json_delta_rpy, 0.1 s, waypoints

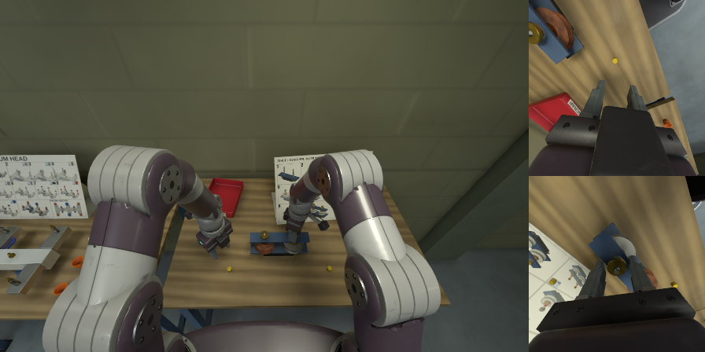R 453 -116 128, 1 0 -100, -90 44 0, 43. L 373 140 169, 1 -1 -100, -75 66 -1, 43. Base. Camera 25 -1 834, 72 -1 -70, -1 -100 0

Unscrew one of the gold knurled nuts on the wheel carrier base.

{"right": {"position": {"x": 0.4, "y": 0.1, "z": -0.9}, "rotation": {"roll": -0.1, "pitch": 0.0, "yaw": -28.5}}, "left": {"position": {"x": 0.0, "y": 0.1, "z": 0.0}, "rotation": {"roll": 0.0, "pitch": 0.0, "yaw": 0.2}}, "base": {"forward": 0.5, "left": 0.6, "turn_left": -0.1}}
